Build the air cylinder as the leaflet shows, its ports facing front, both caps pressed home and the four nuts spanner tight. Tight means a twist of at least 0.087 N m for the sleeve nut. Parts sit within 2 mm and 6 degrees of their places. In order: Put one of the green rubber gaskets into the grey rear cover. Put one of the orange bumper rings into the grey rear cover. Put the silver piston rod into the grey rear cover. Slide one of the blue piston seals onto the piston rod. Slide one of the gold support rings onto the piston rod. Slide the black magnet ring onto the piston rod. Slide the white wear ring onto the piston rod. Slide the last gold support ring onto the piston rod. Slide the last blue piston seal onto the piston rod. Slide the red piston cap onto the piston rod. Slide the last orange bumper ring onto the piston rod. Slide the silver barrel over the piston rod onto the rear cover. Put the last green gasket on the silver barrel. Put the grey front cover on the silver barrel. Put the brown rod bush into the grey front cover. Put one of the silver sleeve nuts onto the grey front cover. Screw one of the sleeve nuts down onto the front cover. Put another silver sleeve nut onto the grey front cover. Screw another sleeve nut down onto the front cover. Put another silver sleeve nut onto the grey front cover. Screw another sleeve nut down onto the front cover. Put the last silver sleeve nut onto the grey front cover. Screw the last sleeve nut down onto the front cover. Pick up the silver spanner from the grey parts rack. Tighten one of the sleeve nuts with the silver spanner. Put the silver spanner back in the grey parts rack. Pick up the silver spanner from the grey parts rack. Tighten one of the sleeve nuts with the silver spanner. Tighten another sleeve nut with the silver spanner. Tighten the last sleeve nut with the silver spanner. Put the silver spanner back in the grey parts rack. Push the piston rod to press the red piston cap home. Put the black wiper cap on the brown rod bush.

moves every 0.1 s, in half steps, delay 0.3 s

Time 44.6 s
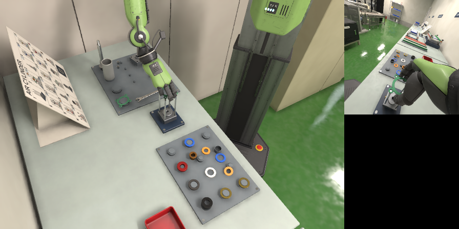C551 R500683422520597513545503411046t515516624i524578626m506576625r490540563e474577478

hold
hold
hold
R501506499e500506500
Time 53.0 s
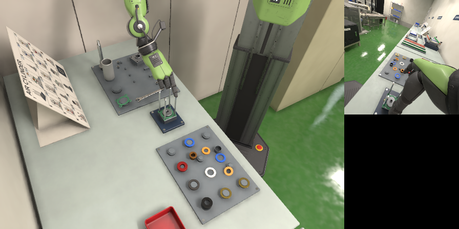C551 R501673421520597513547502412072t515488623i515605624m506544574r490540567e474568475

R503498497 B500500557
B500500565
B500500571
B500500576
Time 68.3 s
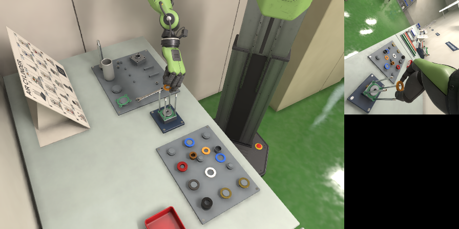C551 R501676423467593482550501413016t515526624i515569625m506544571r490541562e472583497

R501550499e502550504
R501550499500500500500e500550503
R501542499e500542497
R503526497e498526496
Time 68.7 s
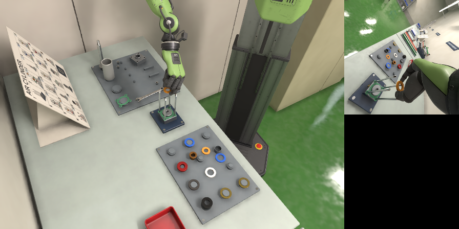C551 R501683423467593482550501413016t515526624i515569625m506544571r490541562e472591498

hold
R500500500
hold
hold
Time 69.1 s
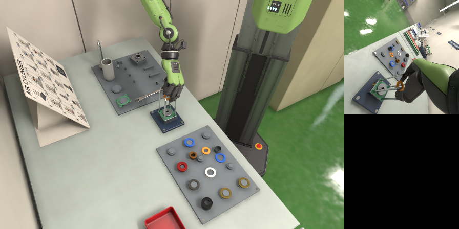C551 R501690422467593482550501413016t515526624i515569625m506544571r490541562e472597497

hold
hold
R500502500
hold
hold
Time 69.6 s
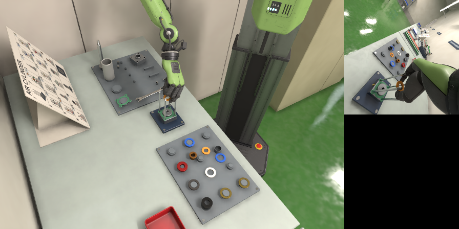C551 R501690423467593482550501413016t515526624i515569625m506544571r490541562e472597497

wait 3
R501500501t500501500
Ri500499500
Rt500499500i500501500
Rt500498500i500503500
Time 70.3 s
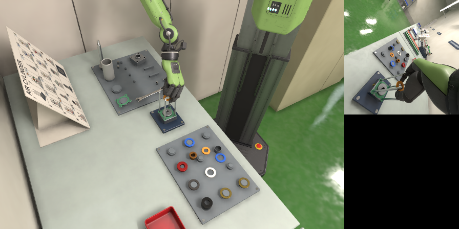C551 R501690423467593482550501413016t515526624i515569625m506544571r490541562e472597497

Rt500497500i500503500
Rt500497500
Rt500497500i500502500m500500502r500500502
Rr500499503
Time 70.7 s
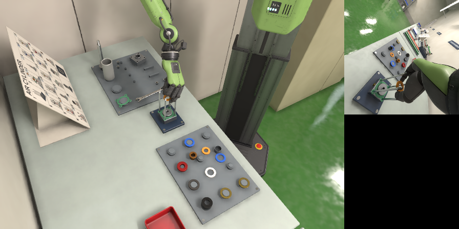C551 R501690423467593482550501413019t515523624i515571625m506544571r490541562e472597498

Rt501495500i500504500m500500502
Ri500504500m500500502r500500502
Rt500496500r500500501
hold
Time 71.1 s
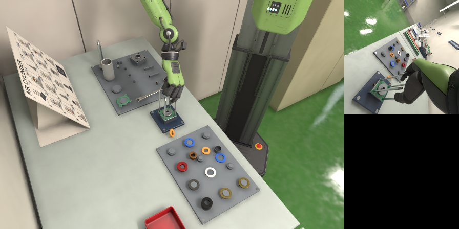C551 R501690423467593482550501413024t515520624i515574625m506544572r490540565e472597498

hold
hold
hold
R500490500e500492503
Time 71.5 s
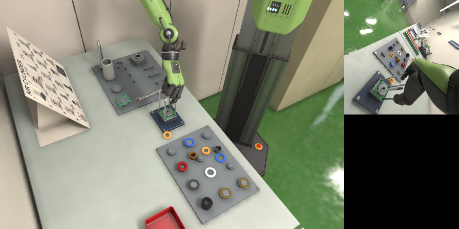C551 R501690423467593482550501413029t515516624i515577625m506544574r490540566e472597498

R500474500e500476503
R500458500e500460500
R500452500e500454500
R500454500e500456503
R500466500e500466503
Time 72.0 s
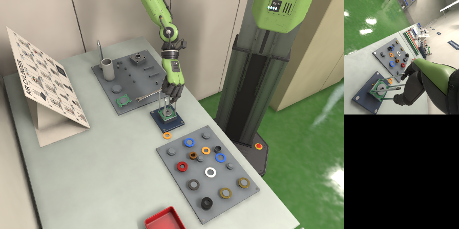C551 R501688423467593482550501413029t515516624i515577625m506544574r490540566e472595498

R500482500e500484503
R500496500
hold
hold
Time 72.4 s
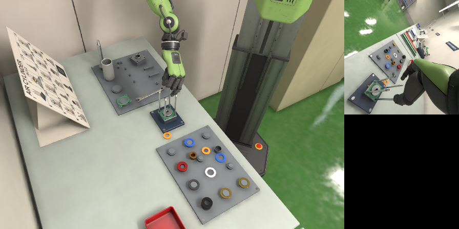C551 R501678423467593482550501413029t515516624i515577625m506544574r490540566e472585498

hold
B500500503
B500500515
B500500532
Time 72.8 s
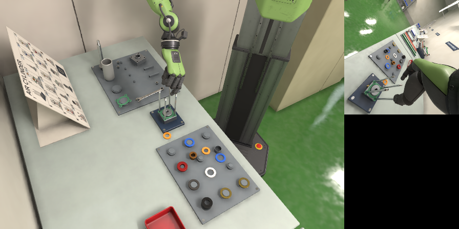C551 R501678423467593482550501413029t515516624i515577625m506544574r490540566e472585497

B500500550
B500500562
B500500568
R501498499 B500500568
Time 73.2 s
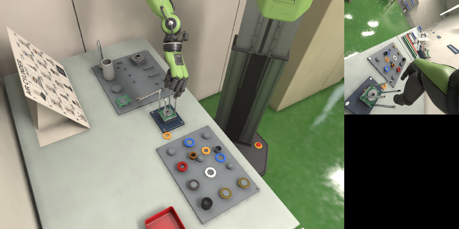C551 R506678415469593479556501417029t515516624i515577625m506544574r490540566e471585487

B500500563
B500500553
R501500501 B500500537
B500500519
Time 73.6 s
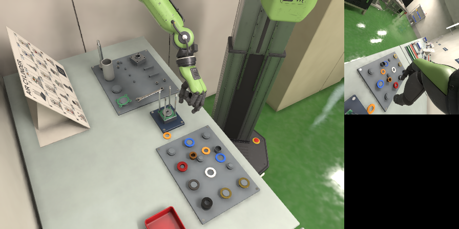C551 R522678397473593474571501430029t515516624i515577625m506544574r490540566e474585461

hold
R497500503
hold
hold
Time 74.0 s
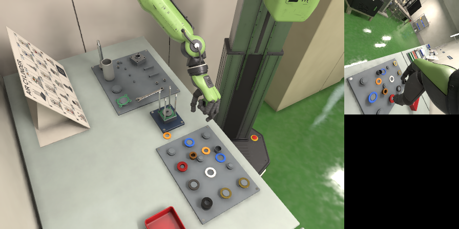C551 R528678392475593472576501435029t515516624i515577625m506544574r490540566e476585452

R501500499
hold
hold
R494500497499504501500
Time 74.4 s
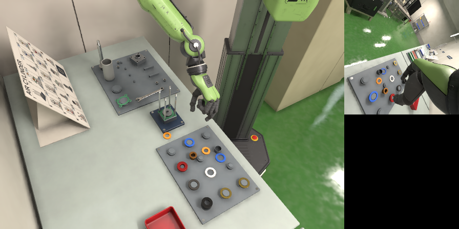C551 R528678392475593472576501435029t515516624i515577625m506544574r490540566e476585453

R488498492497510500500
R481498488496516499500
R475498486494520500500
R468498485493524502500
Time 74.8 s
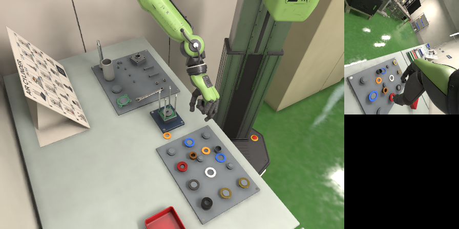C551 R526678392474592472574501433029t515516624i515577625m506544574r490540566e475586454

R467496483492526500500
R467496486493528499500
R468496488493528499500
R467498489493526499500
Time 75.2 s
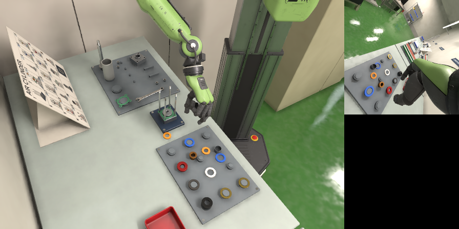C551 R520678388469591473562497421029t515516624i515577625m506544574r490540566e475590459

R467500489493526499500
R467500492493526499500
R468498493494528497500
R468498493494528497500
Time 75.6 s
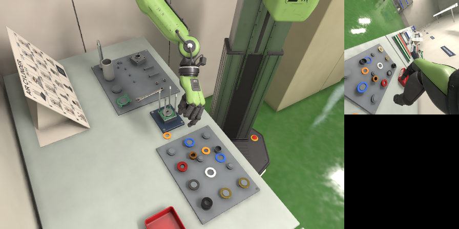C551 R513677386465590475545492411029t515516624i515577625m506544574r490540566e475596464

R469502496494528497500
R472502499494528497500
R472502502494526497500
R473504503496526496500
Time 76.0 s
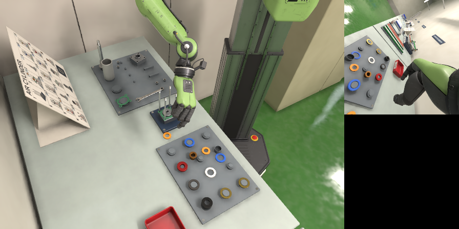C551 R507677385463590478529488405029t515516624i515577625m506544574r490540566e475600468

R476506503496528496500
R478506504496528496500
R478506504496526496500
R479506505497526495500
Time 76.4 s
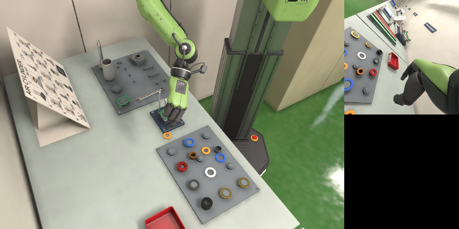C551 R501678386461590482509484402029t515516624i515577625m506544574r490540566e477606472

R481508507497526495500
R482508508497528495500
R484510509497528495500
R486510509498526493500
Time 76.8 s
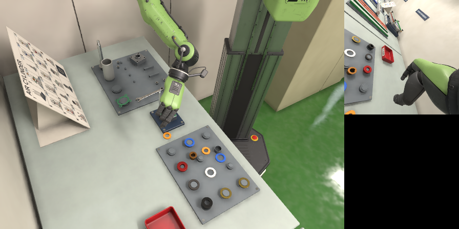C551 R496680387462592487487481403029t515516624i515577625m506544574r490540566e480616477

R488512511498526493500
R491512510498526493500
R492514512498528493500
R494516513500528492500
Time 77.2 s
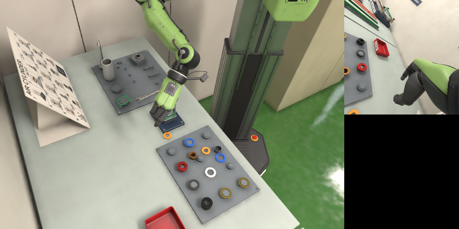C551 R493682390465593493467481408029t515516624i515577625m506544574r490540566e483624479

R496516513500526492500
R499516513500526492500
R502518515500526492500
R505518515501526490500
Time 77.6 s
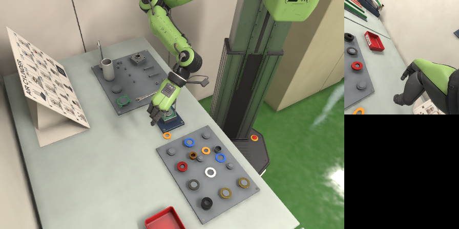C551 R492686392469595498451482415029t515516624i515577625m506544574r490540566e487630481

R505518515501526490500
R509518514501526490500
R512520514501526490500
R515520513502524489500
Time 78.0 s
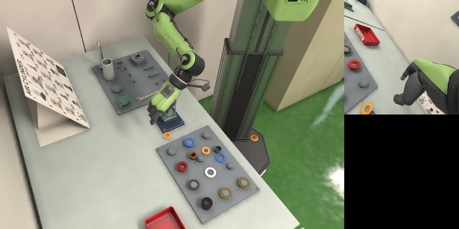C551 R493690396477597504432487427029t515516624i515577625m506544574r490540566e493639481

R518520513502524489500
R521520513504524490500
R521518513504522490500
R518514510502516491500
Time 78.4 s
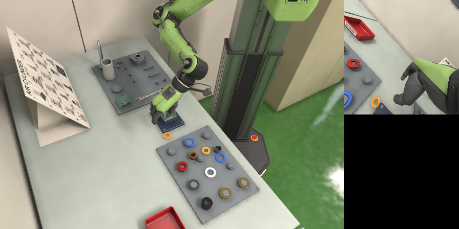C551 R496694399484598508421492439029t515516624i515577625m506544574r490540566e498645481

R513508506503512494500
R509504502
hold
hold
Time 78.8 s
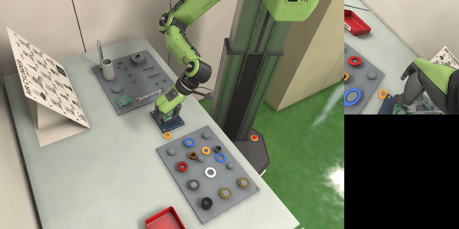C551 R500697401493599512412499452029t515516624i515577625m506544574r490540566e505651479

R500500500
Ri500501500
Rt500497501i500505501
Rt500489502i499514502
Rt500479501i500522500
Rt500477498i500521497
Rt500483497i500513497
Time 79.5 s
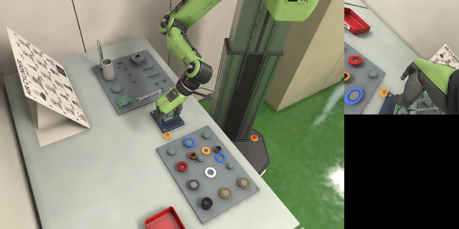C551 R501698401493599513412500452033t515514625i515581626m506544574r490540566e505652479

Ri500506498
Rt500497499
hold
Rt500504501i500496501
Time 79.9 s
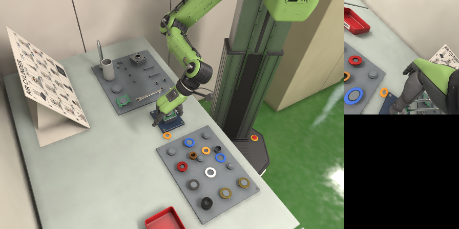C551 R501698401493599513412500452069t515489623i515603625m506544574r490540566e505652479

R500502500497502500500t500510501
R500506500494504497500t500513501i500493501
R500510500491508498500t500512499i500491500
R500512500488510495500t500506500i500494499
